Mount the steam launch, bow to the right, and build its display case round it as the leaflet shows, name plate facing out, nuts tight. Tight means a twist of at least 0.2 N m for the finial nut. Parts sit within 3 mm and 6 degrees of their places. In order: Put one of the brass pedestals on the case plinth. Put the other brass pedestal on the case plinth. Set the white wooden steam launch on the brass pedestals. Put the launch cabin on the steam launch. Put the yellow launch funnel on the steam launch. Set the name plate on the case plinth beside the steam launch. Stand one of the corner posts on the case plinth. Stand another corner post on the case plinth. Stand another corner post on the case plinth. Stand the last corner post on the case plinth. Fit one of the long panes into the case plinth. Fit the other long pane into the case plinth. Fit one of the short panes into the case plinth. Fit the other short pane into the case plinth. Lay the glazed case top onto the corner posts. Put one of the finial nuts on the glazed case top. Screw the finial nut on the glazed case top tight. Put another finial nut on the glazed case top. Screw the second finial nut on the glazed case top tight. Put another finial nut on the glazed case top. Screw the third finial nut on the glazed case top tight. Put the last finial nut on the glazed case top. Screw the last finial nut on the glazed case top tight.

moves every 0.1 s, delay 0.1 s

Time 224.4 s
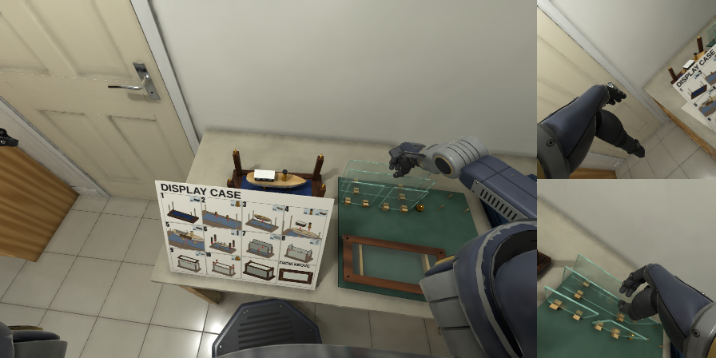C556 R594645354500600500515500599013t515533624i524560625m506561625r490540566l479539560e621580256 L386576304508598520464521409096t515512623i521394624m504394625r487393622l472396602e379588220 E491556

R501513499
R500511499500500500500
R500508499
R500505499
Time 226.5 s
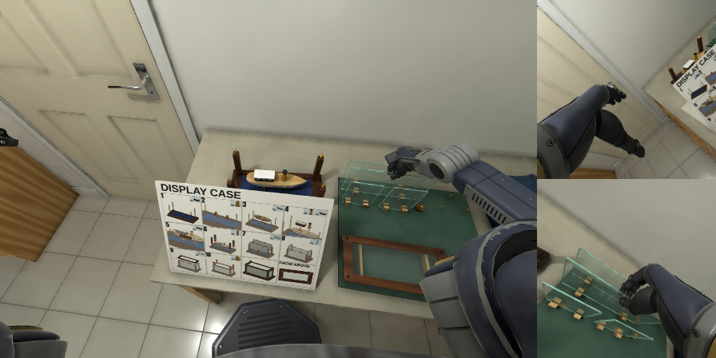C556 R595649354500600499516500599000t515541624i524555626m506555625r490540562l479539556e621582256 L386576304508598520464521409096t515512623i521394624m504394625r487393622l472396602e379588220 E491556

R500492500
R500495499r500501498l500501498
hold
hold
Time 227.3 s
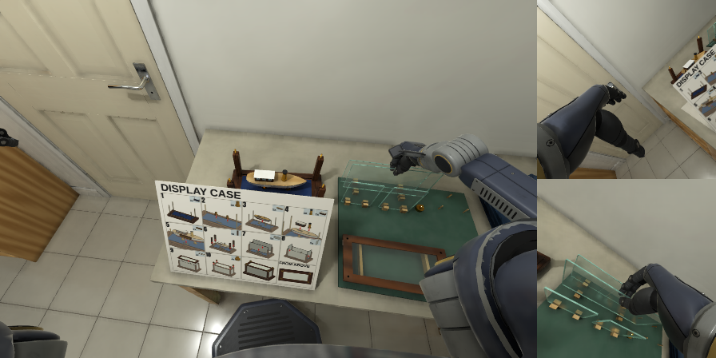C556 R594643354500600500516500599000t515541624i523555626m506555625r490542558l479541552e622578256 L386576304508598520464521409096t515512623i521394624m504394625r487393622l472396602e379588220 E491556

R483458502e505477510
R478454502500499501500e503473516
R472454502499499501500e502474519
R467457501499499502500e499477523
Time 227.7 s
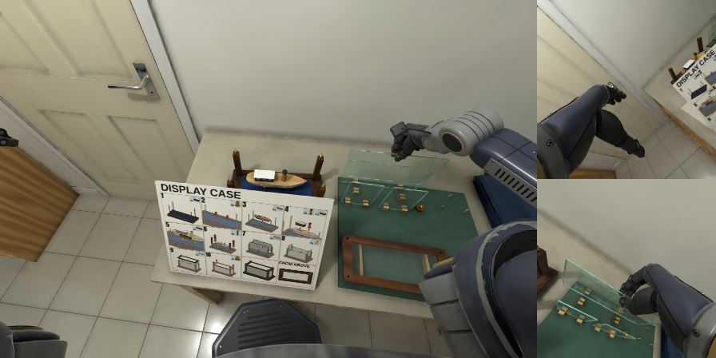C556 R589628355500600500515500599000t515541624i523555626m506555625r490542558l479541552e623569260 L386576304508598520464521409096t515512623i521394624m504394625r487393622l472396602e379588220 E491556

R462462501499499502500
R458467502498499502500
R453475503498498502500e491485538
R450481504499498502500e487486540
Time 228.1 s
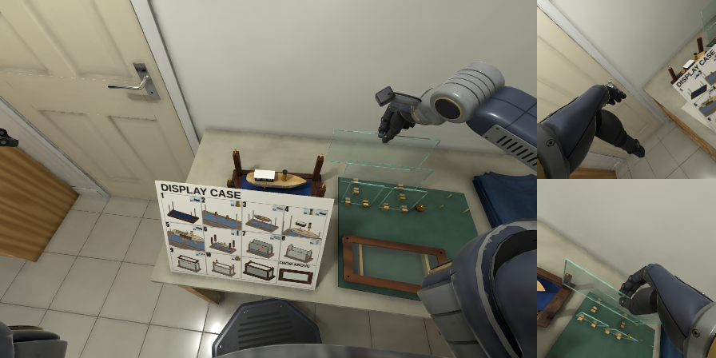C556 R573610356498600498514502599000t515541624i523555626m506555625r490542558l479541552e622560272 L386576304508598520464521409096t515512623i521394624m504394625r487393622l472396602e379588220 E491556

R448487505500499502500e482490543
R447492507501498501500e477491545
R447497509502498500500e472495546
R448500510502498499500e466497546
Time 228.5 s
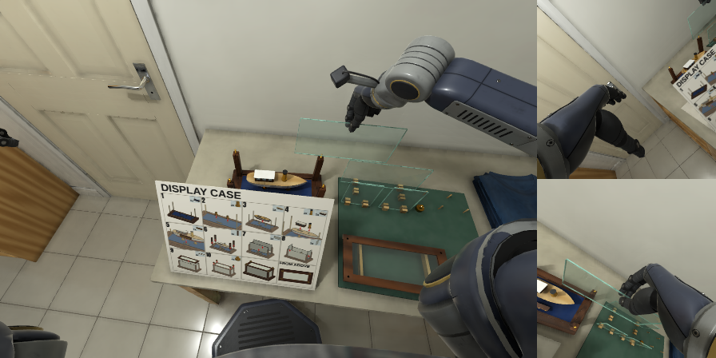C556 R547603358495600497511503599000t515541624i523555626m506555625r490542558l479541552e614555291 L386576304508598520464521409096t515512623i521394624m504394625r487393622l472396602e379588220 E491556

R448503511503498499500e463499543
R448504513503499499500e460500540
R451506513503499499500e459502535
R455508513e459502529
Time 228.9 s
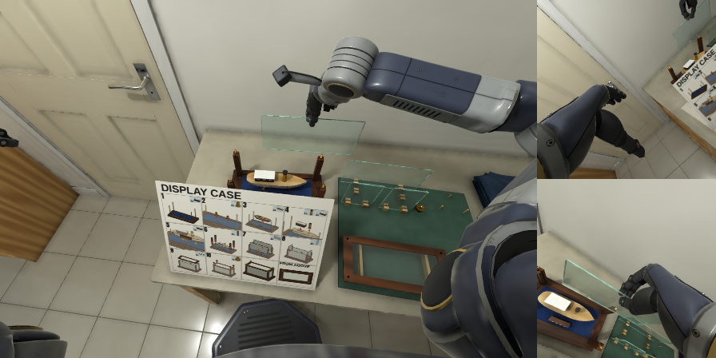C556 R526604363497600500508500600000t515541624i523555626m506555625r490542558l479541552e598555310 L386576304508598520464521409096t515512623i521394624m504394625r487393622l472396602e379588220 E491556

R465511510502499500500
R477511506
R489509503
R497508500
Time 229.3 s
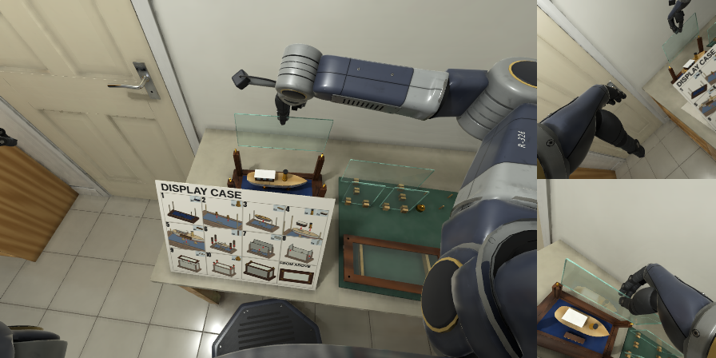C556 R509608369498600503507497600000t515541624i523555626m506555625r490542558l479541552e584556320 L386576303508598520464521409096t515512623i521394624m504394625r487393622l472396602e379588220 E491556

hold
Rt500507498m500497499
hold
hold
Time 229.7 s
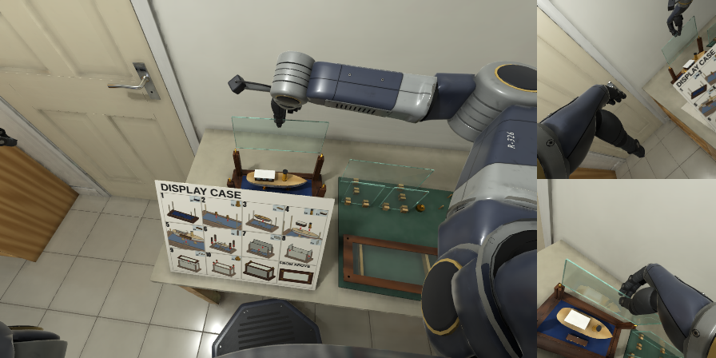C556 R506611369498600503507497600000t515541624i523555626m506555625r490542558l479541552e582557320 L386576303508598520464521409096t515512623i521394624m504394625r487393622l472396602e379588220 E491556

hold
R502499499
R503499499
hold
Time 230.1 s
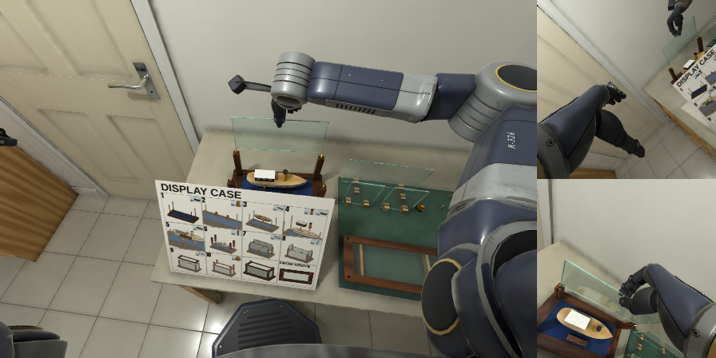C556 R506611369498600503507497600000t515541625i523555626m506555625r490542558l479541552e583557320 L386576303508598520464521409096t515512623i521394624m504394625r487393622l472396602e379588220 E491556

hold
hold
R501500499500499499500
R502501499500499498500
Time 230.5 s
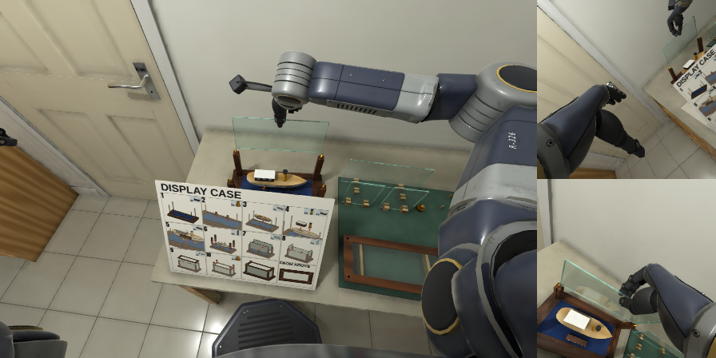C556 R507611369498600503507497600000t515541625i523555626m506555625r490542558l479541552e583557320 L386576303508598520464521409096t515512623i521394624m504394625r487393622l472396602e379588220 E491556

R502502499500498498500t500506498
R502503499500498497500
R502505499500498497500
R501507499500498497500t501506498r500500501
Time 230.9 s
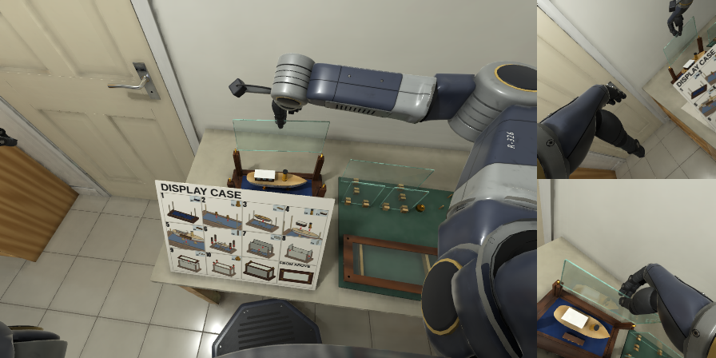C556 R507612369500600503505497600000t515540625i523555626m506555625r490542558l479541552e582557320 L386576303508598520464521409096t515512623i521394624m504394625r487393622l472396602e379588220 E491556

R501508499
R500507499501500499500e497500501
R500504499500500499500
R500501499500500499500
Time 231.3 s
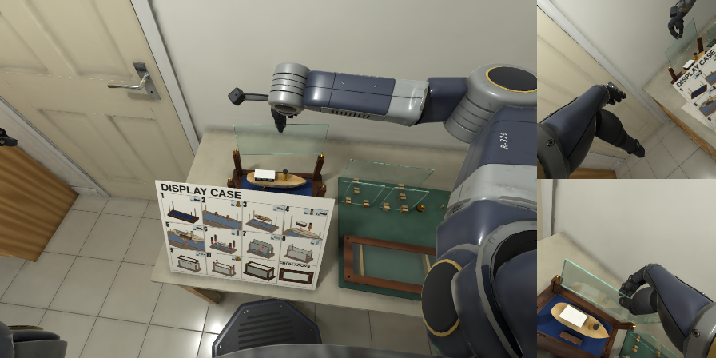C556 R507615369504600503502497600000t515540625i523554626m506555625r490542558l479541552e581558321 L386576303508598520464521409096t515512623i521394624m504394625r487393622l472396602e379588220 E491556

hold
hold
R501499499
hold
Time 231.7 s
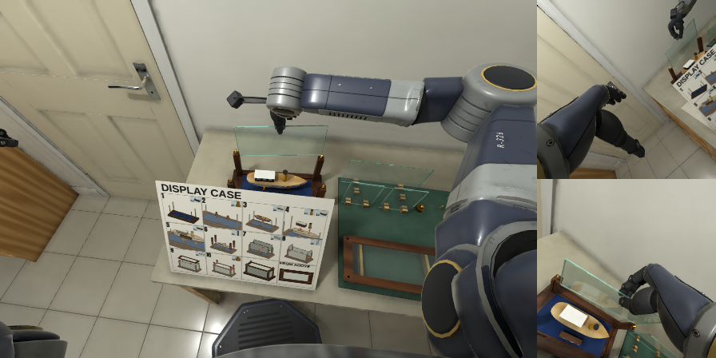C556 R507617369506600503502497600000t515540625i523554626m506555625r490542558l479541553e580558321 L386576303508598520464521409096t515512623i521394624m504394625r487393622l472396602e379588220 E491556

hold
R499499499
R498499500500501499500
R499499500
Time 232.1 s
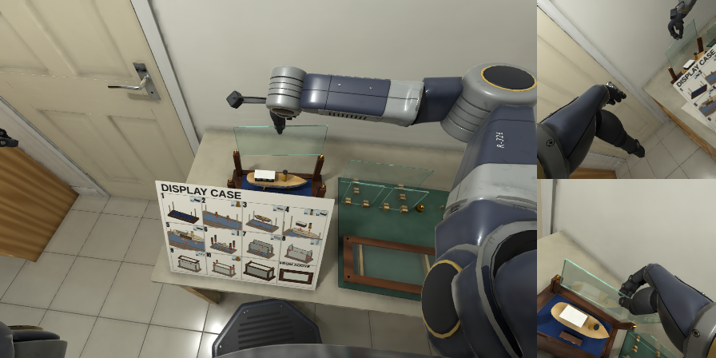C556 R506617369505600503502497600000t515540625i523554626m506555625r490542558l479541553e580558322 L386576303508598520464521409096t515512623i521394624m504394625r487393622l472396602e379588220 E491556

R500499500500502500500
R500499501
R500499501501502500500
R501499501
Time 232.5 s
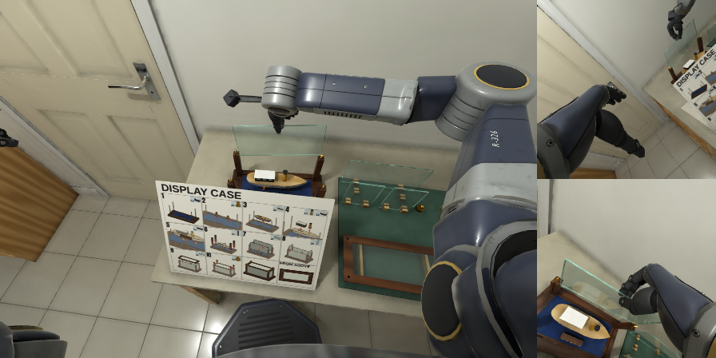C556 R506617370506600503505497600000t515540625i523554626m506555625r490542558l479541553e578558322 L386576303508598520464521409096t515512623i521394624m504394625r487393622l472396602e379588220 E491556

R501500501500502500500
R501499500500501500500
R501499498500499500500
R501499497500498500500
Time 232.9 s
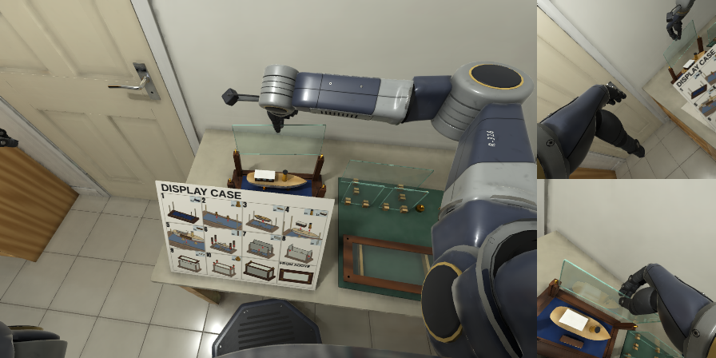C556 R505617371507600503507496600000t515540625i523554625m506555625r490542558l479541553e577559323 L386576303508598520464521409096t515512623i521394624m504394625r487393622l472396602e379588220 E491556

R501499496500498500500
R501499496500498500500
R500499497500498500500
R500499499
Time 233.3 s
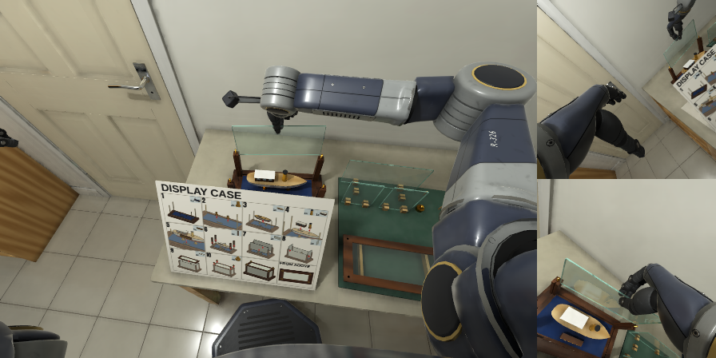C556 R505617370507600503504496600000t515540625i523554625m506555625r490542558l479541553e578559322 L386576303508598520464521409096t515512623i521394624m504394625r487393622l472396602e379588220 E491556

R500499500500501501500
R500499501
R500499501500501500500
hold
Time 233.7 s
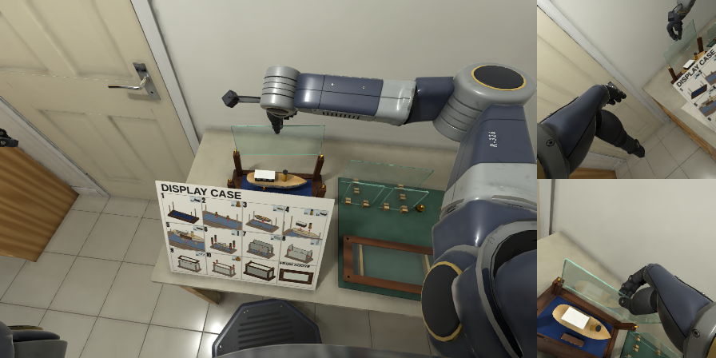C556 R505617370506600503504497600000t515540625i523554625m506555625r490542558l479541553e578559322 L386576303508598520464521409096t515512623i521394624m504394625r487393622l472396602e379588220 E491556

hold
hold
R501500498
R501500498501501500500
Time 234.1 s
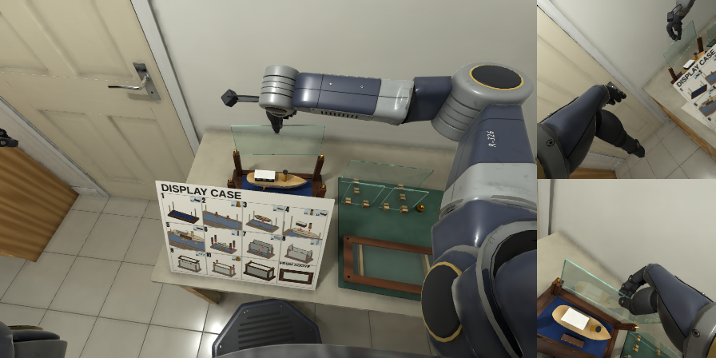C556 R505617370506600503505497600000t515540625i523554625m506555625r490542558l479541553e577559323 L386576303508598520464521409096t515512623i521394624m504394625r487393622l472396602e379588220 E491556

R501501498
R501502498500501500500
R501502498
R501502498
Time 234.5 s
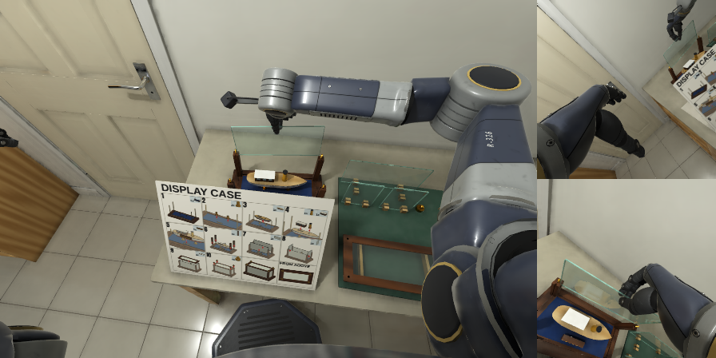C556 R505617370506600504506496600000t515540625i523554625m506555625r490542558l479541553e577559323 L386576303508598520464521409096t515512623i521394624m504394625r487393622l472396602e379588220 E491556

hold
hold
R502500498500501500500
R502500497500502501500
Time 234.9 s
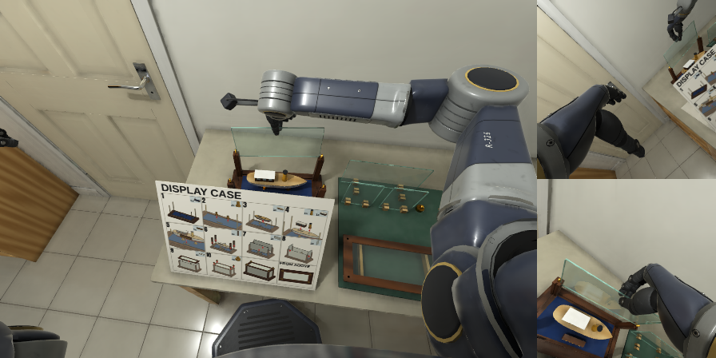C556 R505618370507600503506496600000t515540625i523554625m506555625r490542558l479541553e577560323 L386576303508598520464521409096t515512623i521394624m504394625r487393622l472396602e379588220 E491556

R501499497500502501500
R501499498500502500500
R501499497
R501499497500501500500
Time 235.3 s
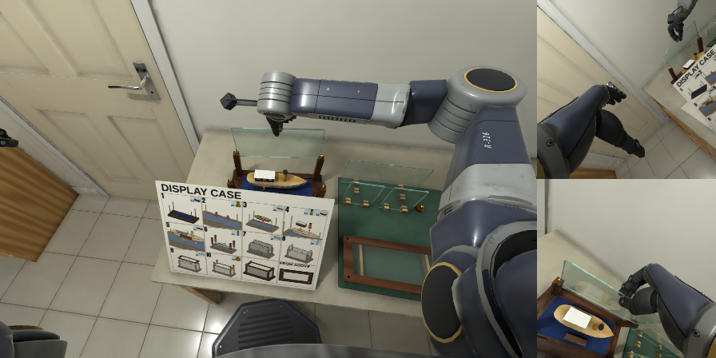C556 R505618369506600503509496599000t515540625i523554625m506555625r490542558l479541553e576560323 L386576303508598520464521409096t515512623i521394624m504394625r487393622l472396602e379588220 E491556

R502499499
R502500500500499501500e500496500
R502500501e503498499
R501499501500498500500e500499500
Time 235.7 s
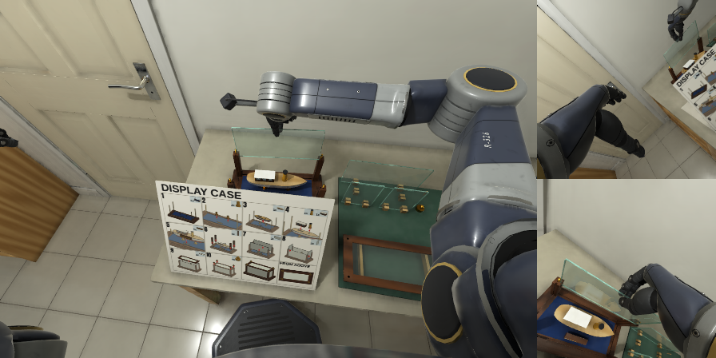C556 R505618369506600503510496599000t515540625i523554625m506555625r490542558l479541553e576559323 L386576303508598520464521409096t515512623i521394624m504394625r487393622l472396602e379588220 E491556

R501499501501498500500e500499500
Re502502499
hold
R502499498500501501500
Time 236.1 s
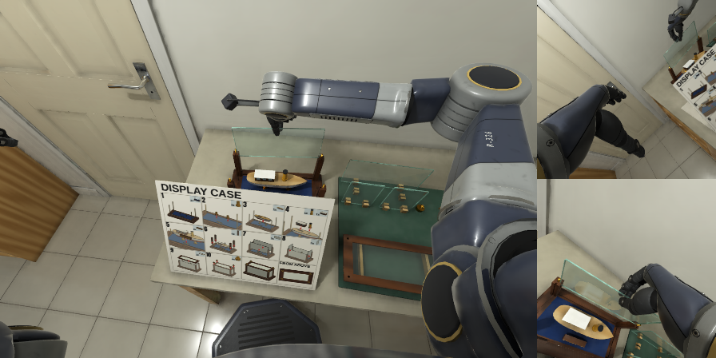C556 R505619369506600504507496600000t515540625i523554625m506555625r490542558l479541553e577560323 L386577303508598520464521409096t515512623i521394624m504394625r487393622l472396602e380588220 E491557

R502500497
R501499497500502500500
R503500498500501501500
R504500500
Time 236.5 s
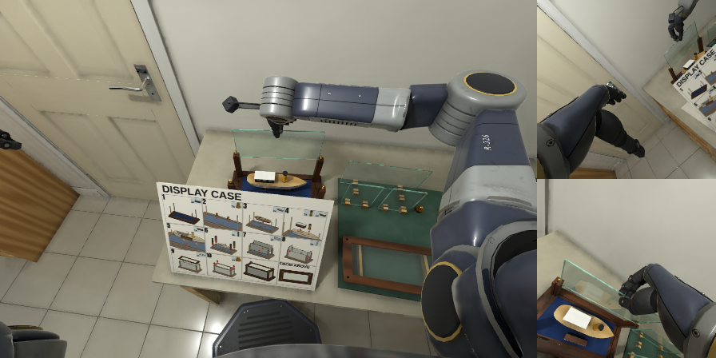C556 R505620369505600504509496600000t515540625i523554625m506555625r490542558l479541553e577562323 L386578303508598520464521409096t515512623i521394624m504394625r487393622l472396602e380589220 E491556

R504500500500499501500
hold
R501499498500500501500
hold
